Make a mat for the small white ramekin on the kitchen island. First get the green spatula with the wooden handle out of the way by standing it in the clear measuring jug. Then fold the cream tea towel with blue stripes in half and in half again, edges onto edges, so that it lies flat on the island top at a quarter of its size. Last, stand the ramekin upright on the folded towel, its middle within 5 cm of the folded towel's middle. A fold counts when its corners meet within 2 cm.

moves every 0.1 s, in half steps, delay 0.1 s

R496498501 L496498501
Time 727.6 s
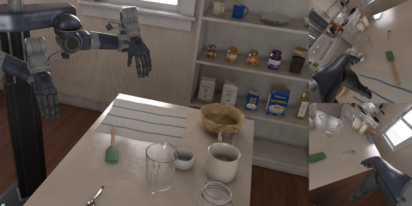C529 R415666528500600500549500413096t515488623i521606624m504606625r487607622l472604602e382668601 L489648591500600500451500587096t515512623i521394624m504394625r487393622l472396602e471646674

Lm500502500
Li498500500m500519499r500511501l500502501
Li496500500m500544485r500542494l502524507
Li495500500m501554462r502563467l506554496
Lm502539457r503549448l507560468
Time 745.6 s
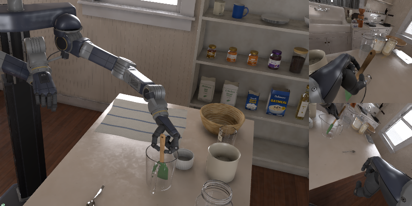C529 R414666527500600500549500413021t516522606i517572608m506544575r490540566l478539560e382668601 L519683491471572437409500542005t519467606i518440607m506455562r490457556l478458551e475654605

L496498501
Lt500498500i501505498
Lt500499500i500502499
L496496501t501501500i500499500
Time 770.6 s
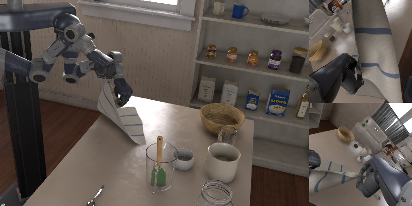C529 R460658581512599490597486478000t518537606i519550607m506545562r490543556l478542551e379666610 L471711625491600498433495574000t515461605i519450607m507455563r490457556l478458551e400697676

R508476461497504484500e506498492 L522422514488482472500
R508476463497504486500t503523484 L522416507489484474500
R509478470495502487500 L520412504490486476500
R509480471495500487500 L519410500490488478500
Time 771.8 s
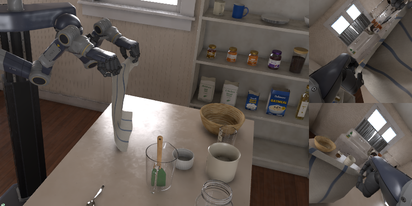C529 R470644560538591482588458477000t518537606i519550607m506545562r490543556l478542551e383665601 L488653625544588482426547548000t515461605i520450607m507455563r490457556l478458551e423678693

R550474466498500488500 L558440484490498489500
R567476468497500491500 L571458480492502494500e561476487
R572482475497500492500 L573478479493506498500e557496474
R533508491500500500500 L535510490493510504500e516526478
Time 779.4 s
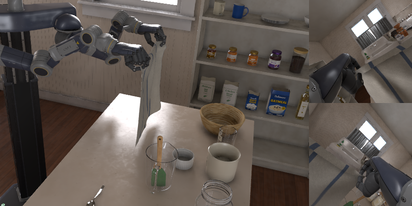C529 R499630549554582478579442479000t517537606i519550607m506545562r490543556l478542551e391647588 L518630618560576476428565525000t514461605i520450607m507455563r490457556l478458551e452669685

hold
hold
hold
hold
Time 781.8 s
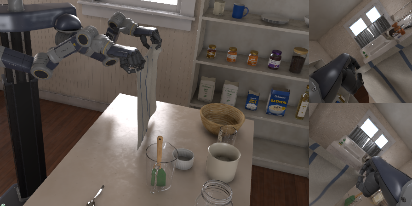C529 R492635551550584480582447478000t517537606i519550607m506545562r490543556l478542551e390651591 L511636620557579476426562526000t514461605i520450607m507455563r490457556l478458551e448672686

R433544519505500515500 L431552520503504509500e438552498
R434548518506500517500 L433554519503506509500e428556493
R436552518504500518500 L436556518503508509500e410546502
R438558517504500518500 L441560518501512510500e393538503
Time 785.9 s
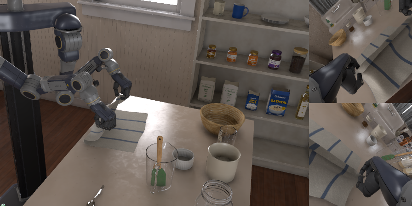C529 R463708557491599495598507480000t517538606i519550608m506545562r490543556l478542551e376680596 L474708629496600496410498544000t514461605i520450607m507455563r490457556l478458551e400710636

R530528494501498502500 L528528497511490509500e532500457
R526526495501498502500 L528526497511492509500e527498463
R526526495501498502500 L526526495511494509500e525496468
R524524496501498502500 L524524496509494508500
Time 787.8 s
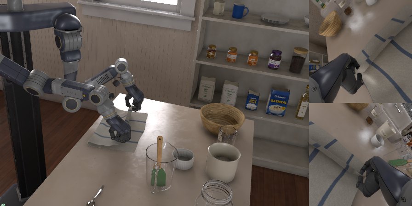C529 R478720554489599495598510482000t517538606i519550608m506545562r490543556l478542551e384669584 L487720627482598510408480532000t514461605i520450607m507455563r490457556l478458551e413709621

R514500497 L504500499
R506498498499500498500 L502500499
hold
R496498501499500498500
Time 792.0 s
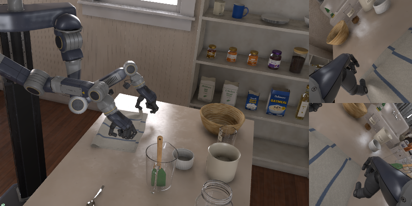C529 R479713554494600494599506490026t516519606i516575607m506544575r490540566l479539560e384669585 L505716621495600507406493533026t516482606i516425608m506456574r490460566l478461559e423706611

R464486506501472497500 L489472449499528504500
R467492503501474497500 L486486448498534507500
R470494504502476499500e495508504 L487492450498536507500
R470494504502476499500e497506503 L488496451498534507500
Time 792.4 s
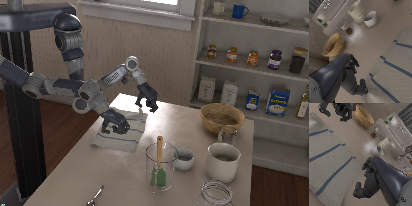C529 R471710555497600494599504511026t516519606i516575607m506544575r490540566l479539560e381674588 L504709609493599508414490550026t516482606i516425608m506456574r490460566l478461559e429702606

R468494505501474497500e496508499 L487496450496534508500
R468494505501474497500 L485496450496534508500
R470494504501476497500 L485494450498536505500
R471496502502476499500 L487496450498536505500
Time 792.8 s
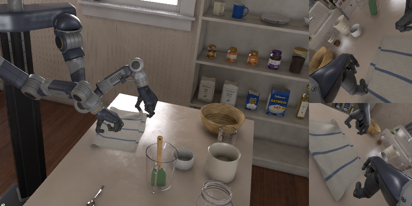C529 R465709556500600494595502530026t516519606i516575607m506544575r490540566l479539560e379677589 L501709598489599508431487571026t516482606i516425608m506456574r490460566l478461559e432700603

R473496503502476499500 L487496450498534505500
R476496504501476497500 L484498448498534505500e512484479
R478500503501474497500 L486500446496534506500
R479500501501472497500 L486502446496534506500
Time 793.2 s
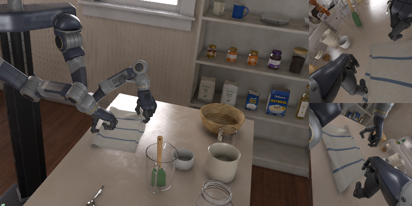C529 R460708557502600496588500548026t516519606i516575607m506544575r490540566l479539560e378678587 L499708586488599510454485588026t516482606i516425608m506456574r490460566l478461559e435697600

R482502502501470497500 L486504446497534503500
R486504503501470497500 L483504445494536502500
R488506502501468497500 L483506445494536502500
R491508503501468497500 L484508442494534502500
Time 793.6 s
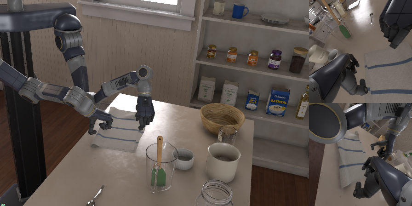C529 R457709557505600497575498566026t516519606i516575607m506544575r490540566l479539560e379678583 L496709574487599511480487597026t516482606i516425608m506456574r490460566l478461559e436695597

R492508503501470497500 L484508442494534502500
R494508500501470497500 L484506446494532500500
R494506502501472497500 L485506450494530500500
R494504502501480497500 L490504463496522501500
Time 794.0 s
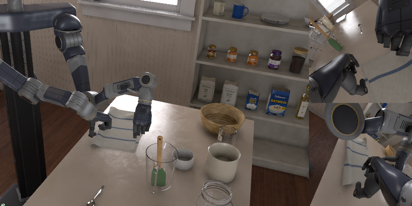C529 R456711557508600500556496582026t516519606i516575607m506544575r490540566l479539560e380675578 L493711561489599510506491599026t516482606i516425608m506456574r490460566l478461559e438692594

R494502502502488499500 L493502479496514501500
R496500501500494500500 L495500491
hold
hold
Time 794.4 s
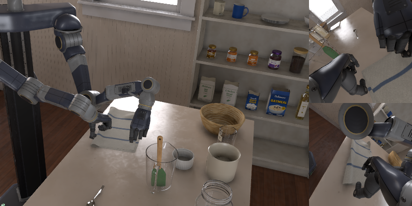C529 R455712557508600501547495588026t516519606i516575607m506544575r490540566l479539560e381674575 L492713555489599509519493598026t516482606i516425608m506456574r490460566l478461559e439690593

hold
Le497496492
Le492486477
Le485476463
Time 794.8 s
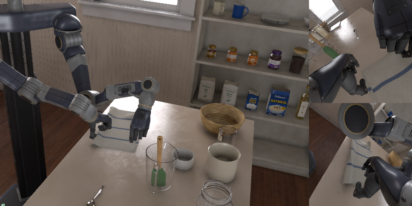C529 R455712557508600501547495588026t516519606i516575607m506544575r490540566l479539560e381674575 L492713555489599509518493598026t516482606i516425608m506456574r490460566l478461559e439690592

Le482468455
Le484464455
Le485462457
Le488458458
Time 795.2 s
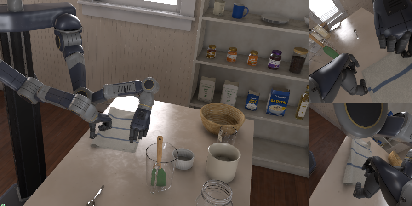C529 R455712557508600501547495588026t516519606i516575607m506544575r490540566l479539560e381674575 L492713555489599509518494598026t516482606i516425608m506456574r490460566l478461559e435684583

Le490454459
Le491450461
Le494446464
Le495442466
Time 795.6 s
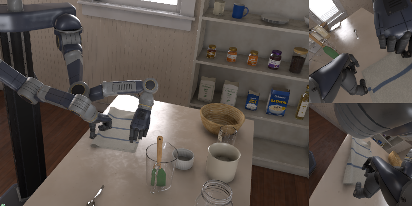C529 R455712557508600501547495588026t516519606i516575607m506544575r490540566l479539560e381674575 L492713555489599509518494598026t516482606i516425608m506456574r490460566l478461559e432674574

Le498440469
Le502438474
Le505434477
Le506432481
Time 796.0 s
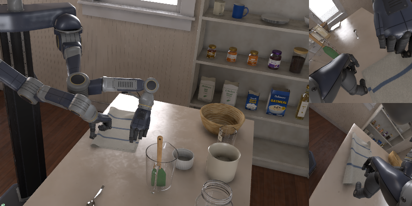C529 R455712557508600501547495588026t516519606i516575607m506544575r490540566l479539560e381674575 L492713555489599509518494598026t516482606i516425608m506456574r490460566l478461559e432661567

Le508434487
Le512432492
Le520428497
Le520428502
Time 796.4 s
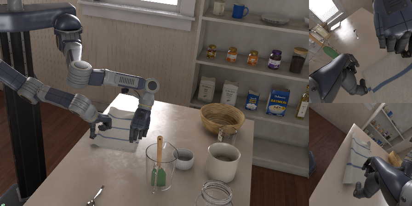C529 R455712557508600501547495588026t516519606i516575607m506544575r490540566l479539560e381674575 L492713555489599509518493598026t516482606i516425608m506456574r490460566l478461559e434645564

Re501496496 Le522432507
Le525434512
L498498505t500495500i500505500e524444515
L495496516499500498500e517466511
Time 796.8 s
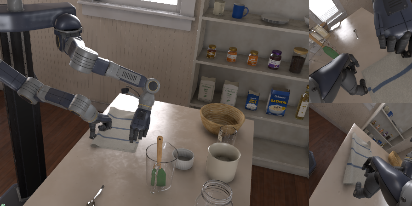C529 R455713557508600501547495588026t516519606i516575607m506544575r490540566l479539560e381674575 L492713555489599509518494598026t516481606i516425608m506456574r490460566l478461559e438629565

L490496533i500505500e504482505
L483498561499500496500i501505500e503490503
L479498586496500495500e510496505
L479498598496500495500t501498500e518498509
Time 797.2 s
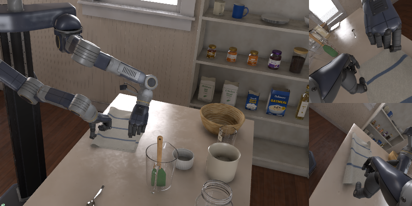C529 R455712557508600501547495588026t516519606i516575607m506544575r490540566l479539560e381674575 L490712565491599508518494598018t516476606i517432608m506456574r490460566l478461559e440623567

L478498601496500495500t501497500i500501500e523500511
L476498601497502497500t500501500i500501500e534504518
L476498603497502497500t500496499i501506498m501500498r500500499l501500499e539508520
L478498603496500495500t500498500i500501500m501500500r499500500l501500501e545512525
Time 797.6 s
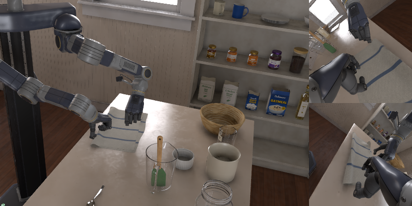C529 R455712557508600501547495588026t516519606i516575607m506544575r490540566l479539560e381674575 L485712587495600504519497598015t517475606i518433608m506456574r490460566l478461559e445623569

L476498601496500495500t500495498i500504498m500500499r500500499l501500500e552508533
L476500601497500497500t500500501i499497501m500500501r500500501l500500501e560506545
L479506598497500497500t500501501e561516549
L488518587499500496500t500502501e554532545
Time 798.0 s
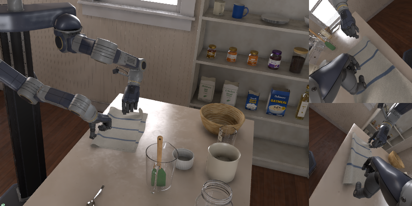C529 R455712557508600501547495588026t516519606i516575607m506544575r490540566l479539560e381674575 L480713610498600501518499598011t517471606i518435607m506456574r490460566l479461559e457624577

Re503494503 L497532571499500498500e549540544
L504544554e543542544
L509548539
L522536522
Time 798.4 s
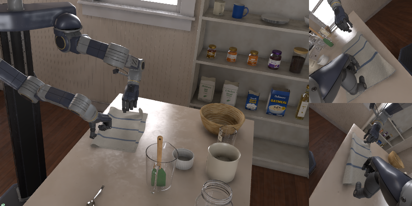C529 R455712557508600501547495588026t516519606i516575607m506544575r490540566l479539560e381672576 L480721624499600500518500598013t517473606i517433608m506456574r490460567l479461560e468632588

L534520507
L540508499
L539504495
L538500493
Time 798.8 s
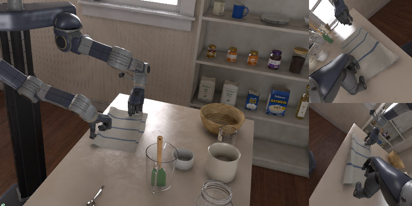C529 R455712557508600501547495588026t516519606i516575607m506544575r490540566l479539560e381672575 L488725626499600500518500598013t517473606i517433608m506456574r490460567l479461560e471637592

L538500493e508498512
L536498494e508494512
L534498495
L536498494
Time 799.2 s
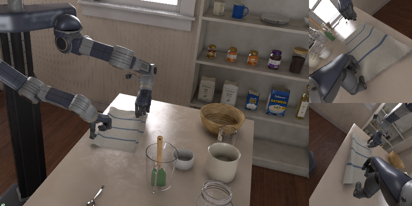C529 R455712557508600501547495588026t516519606i516575607m506544575r490540566l479539560e381674576 L497726624499600500518500598013t517473606i517433608m506456574r490460567l479461560e473637595

L536498494
L534498495
L532492489
L524472479
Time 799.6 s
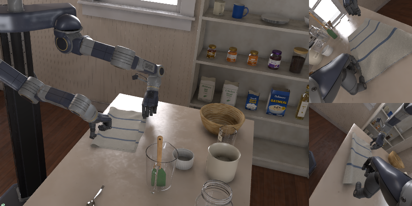C529 R455712557508600501547495588026t516519606i516575607m506544575r490540566l479539560e381673576 L506726623499600500518500598013t517473606i517433608m506456574r490460567l479461560e474638597

L516452467e490466484
L508442461e487458479
L504444463
L502460474
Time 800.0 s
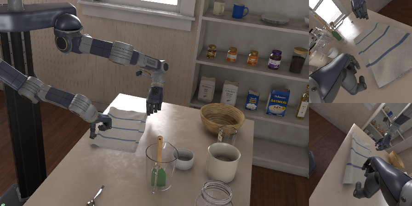C529 R455712557508600501547495588026t516519606i516575607m506544575r490540566l479539560e381673576 L510715616500600500518500598013t517473606i517433608m506456574r490460567l479461560e472632594

L499476485
L498488494
hold
hold
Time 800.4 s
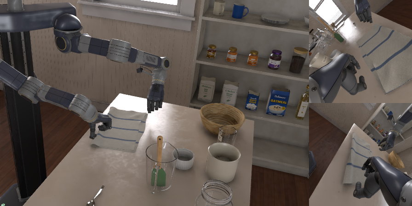C529 R455712557508600501547495588026t516519606i516575607m506544575r490540566l479539560e381673576 L510711613500600500518500598013t517473606i517433608m506456574r490460567l479461560e470628591

hold
L494498487t500505500i500495500
L488498470t499509501i499491499
L482500447503500501500i499492500
L475500426504498505500t499504500i499496500e462492456
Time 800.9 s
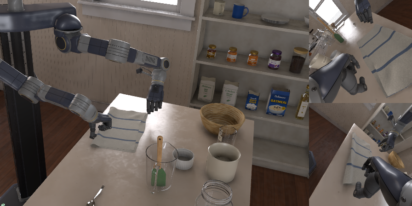C529 R455712557508600501547495588026t516519606i516575607m506544575r490540566l479539560e381673576 L509711609500600500518500598020t517477607i517429608m506456574r490460567l479461560e468628589

L470500413504498505500e455484454
L468500407504498505500e450488454
L468500407504498505500e449494456
L468500407504498505500e451494462
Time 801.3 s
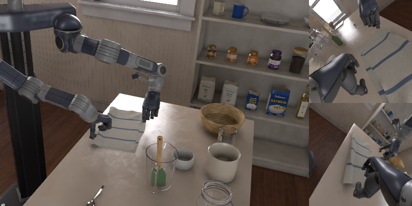C529 R455712557508600501547495588026t516519606i516575607m506544575r490540566l479539560e381673576 L504712591496600503517497599026t516481607i516425608m506456574r490460567l479461560e458625579

L468500407504498505500e450498464
L468500407504498505500e454500469
L469502411503498503500e458496476
L473500421503498503500
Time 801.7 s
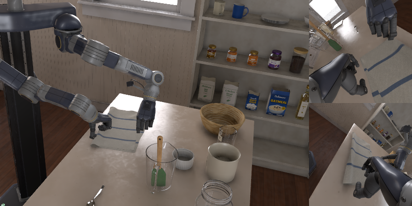C529 R455712557508600501547495588026t516519606i516575607m506544575r490540566l479539560e381673576 L497712570491599507515495599026t516481607i516425608m506456574r490460567l479461560e447624570

L480498443
L486500467501500502500
L493500486
hold
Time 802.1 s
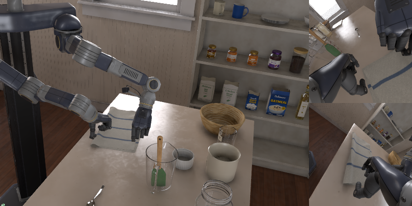C529 R455712557508600501547495588026t516519606i516575607m506544575r490540566l479539560e381673576 L493712556489599509515493599026t516481607i516425608m506456574r490460567l479461560e441624567

hold
hold
R496506499 L491504499
R497516499500498500500 L484514495
